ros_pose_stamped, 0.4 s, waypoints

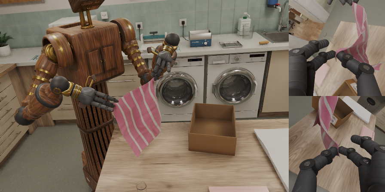R 527 -203 307, 47 69 -55, 87 -25 42, 0, tips 0 -7 143, 23 36 147, 0 9 146, -23 104 128. L 593 14 378, 27 -80 -54, -74 19 -65, 0, tips 0 8 144, 23 -25 147, 0 -9 145, -23 -103 128. Camera 1355 -665 827, -69 55 -47, 65 75 -9
right_pose: {position: {x: 0.5268, y: -0.2034, z: 0.3065}, orientation: {x: -0.642, y: -0.602, z: -0.464, w: 0.105}}
right_gripper: {position: 0.0000}
right_thumb: {thumb_x: 0.0000, thumb_y: -0.0069, thumb_z: 0.1433}
right_index: {index_x: 0.0230, index_y: 0.0361, index_z: 0.1467}
right_middle: {middle_x: 0.0000, middle_y: 0.0095, middle_z: 0.1459}
right_ring: {ring_x: -0.0230, ring_y: 0.1035, ring_z: 0.1279}
left_pose: {position: {x: 0.5930, y: 0.0142, z: 0.3781}, orientation: {x: 0.428, y: -0.766, z: 0.472, w: 0.090}}
left_gripper: {position: 0.0000}
left_thumb: {thumb_x: 0.0000, thumb_y: 0.0079, thumb_z: 0.1441}
left_index: {index_x: 0.0230, index_y: -0.0247, index_z: 0.1465}
left_middle: {middle_x: 0.0000, middle_y: -0.0090, middle_z: 0.1454}
left_ring: {ring_x: -0.0230, ring_y: -0.1035, ring_z: 0.1284}

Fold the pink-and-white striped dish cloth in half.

right_pose: {position: {x: 0.5048, y: -0.2366, z: 0.3467}, orientation: {x: -0.664, y: -0.625, z: -0.409, w: -0.038}}
right_thumb: {thumb_x: 0.0000, thumb_y: -0.0048, thumb_z: 0.1426}
right_index: {index_x: 0.0230, index_y: 0.0358, index_z: 0.1467}
right_middle: {middle_x: 0.0000, middle_y: 0.0026, middle_z: 0.1432}
right_ring: {ring_x: -0.0230, ring_y: 0.1028, ring_z: 0.1286}
left_pose: {position: {x: 0.5751, y: 0.0167, z: 0.3526}, orientation: {x: 0.427, y: -0.767, z: 0.469, w: 0.095}}
left_thumb: {thumb_x: 0.0000, thumb_y: 0.0044, thumb_z: 0.1427}
left_index: {index_x: 0.0230, index_y: -0.0246, index_z: 0.1466}
left_middle: {middle_x: 0.0000, middle_y: -0.0033, middle_z: 0.1430}
left_ring: {ring_x: -0.0230, ring_y: -0.1035, ring_z: 0.1283}
